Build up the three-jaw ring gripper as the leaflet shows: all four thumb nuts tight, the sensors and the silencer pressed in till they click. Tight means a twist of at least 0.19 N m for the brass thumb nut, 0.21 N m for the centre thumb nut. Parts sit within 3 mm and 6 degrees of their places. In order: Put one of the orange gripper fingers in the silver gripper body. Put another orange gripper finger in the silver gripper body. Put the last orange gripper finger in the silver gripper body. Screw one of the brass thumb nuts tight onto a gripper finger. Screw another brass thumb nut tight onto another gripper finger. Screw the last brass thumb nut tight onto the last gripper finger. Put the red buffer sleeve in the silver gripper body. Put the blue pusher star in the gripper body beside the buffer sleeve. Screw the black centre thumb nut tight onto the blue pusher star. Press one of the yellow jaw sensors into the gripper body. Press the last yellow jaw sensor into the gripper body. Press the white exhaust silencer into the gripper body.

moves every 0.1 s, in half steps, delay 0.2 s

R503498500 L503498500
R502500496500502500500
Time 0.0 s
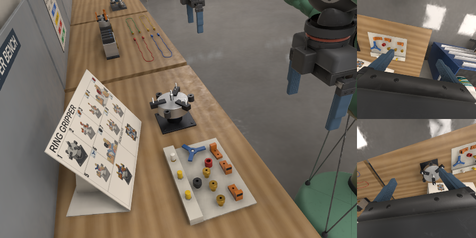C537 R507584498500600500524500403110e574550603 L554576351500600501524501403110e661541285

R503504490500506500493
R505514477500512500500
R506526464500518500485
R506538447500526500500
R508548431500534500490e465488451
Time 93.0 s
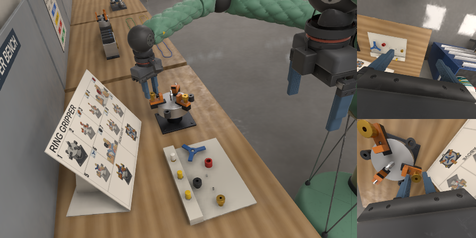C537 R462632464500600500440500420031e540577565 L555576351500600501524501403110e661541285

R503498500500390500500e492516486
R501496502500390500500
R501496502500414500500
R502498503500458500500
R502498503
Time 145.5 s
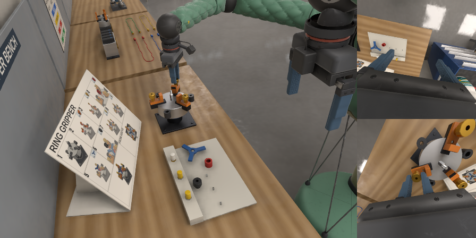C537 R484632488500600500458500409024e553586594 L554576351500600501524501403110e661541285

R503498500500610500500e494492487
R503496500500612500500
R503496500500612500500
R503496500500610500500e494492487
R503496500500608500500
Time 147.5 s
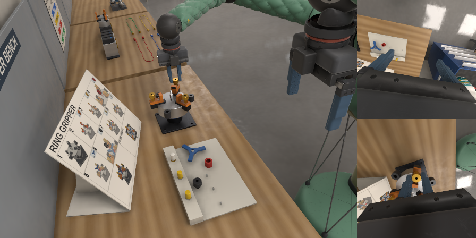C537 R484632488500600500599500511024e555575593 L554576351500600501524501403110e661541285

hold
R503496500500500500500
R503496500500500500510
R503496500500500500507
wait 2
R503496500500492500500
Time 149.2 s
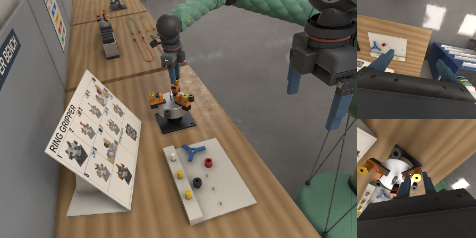C537 R484632487500600500527500596031e554579593 L554576351500600501524501403110e661541285

R501496502500388500500e490512490
R502498503500388500500
R503496500500388500500
R503498500500392500500
R501498502500392500500e490512490
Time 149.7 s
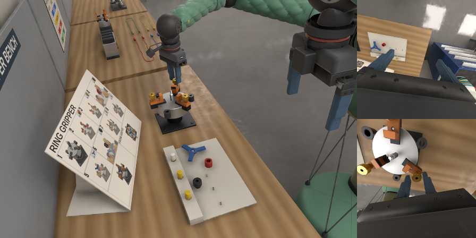C537 R484632488500600500429500571031e554581593 L554576351500600501524501403110e661541285

R501498502500388500500
R503496500500390500500e491512491
R503498500500390500500
R503496500500390500500e492508489
R503498500500388500500
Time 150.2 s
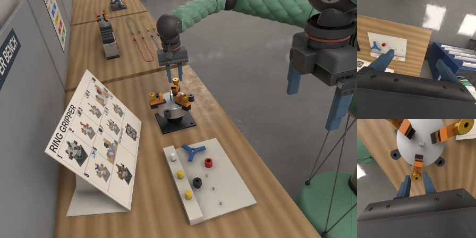C537 R484632488500600500403500475031e553584594 L555576351500600501524501403110e661541285

R501496502500388500500
R501496502500390500500e490510490
R503498500500390500500
R503496500500388500500
R503498500500388500500e492510489
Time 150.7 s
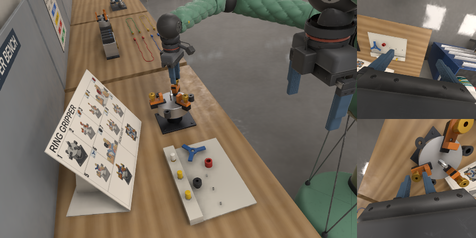C537 R484632488500600500472500404031e553586594 L554576351500600501524501403110e661541285

R500498500500396500500
R502498499500436500500
R503498500
hold
R503496500500500500469
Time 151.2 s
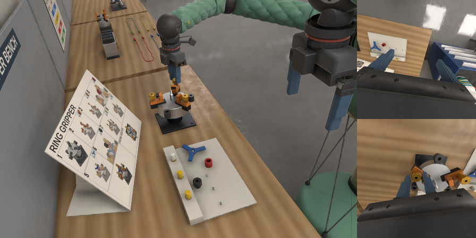C537 R484632487500600500558500419031e553588594 L554576351500600501524501403110e661542285

R503496500
hold
hold
hold
hold
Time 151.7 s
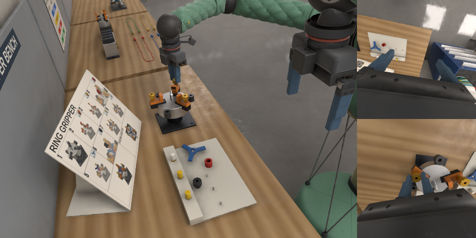C537 R484632488500600500560500420024e553588594 L554576351500600501524501403110e661542285

R503498500500508500500
R503498500500546500500
R503498500500588500500e492496489
R503498500500606500500
R503498500500610500500
R503498500500612500500e494492487
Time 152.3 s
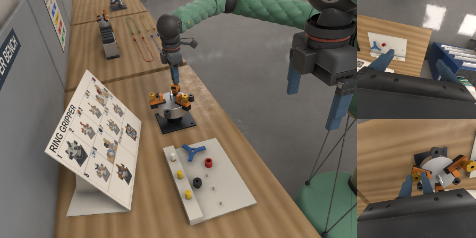C537 R484632488500600500520500402024e553587594 L554576351500600501524501403110e661541285

R503498500500610500500
R503498500500612500500
R503496500500610500500
R503496500500610500500e493494490
R503496500500610500500
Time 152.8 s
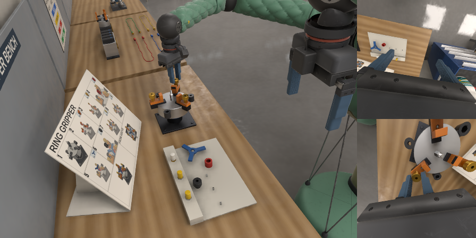C537 R484632488500600500425500434024e553585594 L554576351500600501524501403110e661541285

R503496500500610500500e495490489
R503496500500612500500
R503496500500610500500
R503496500500610500500e494492487
R503496500500610500500
